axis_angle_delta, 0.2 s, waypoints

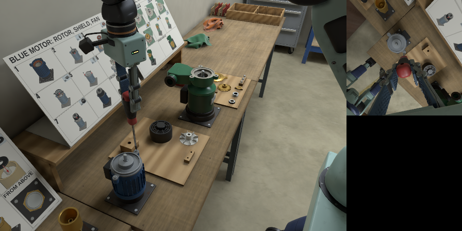R 577 96 319, 1 0 -100, 95 -31 1, 31. Camera 167 527 719, 43 -67 -61, -84 -54 -1

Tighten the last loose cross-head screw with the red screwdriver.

rotation: 0.00 0.00 1.00 29.5; gripper: 0.0
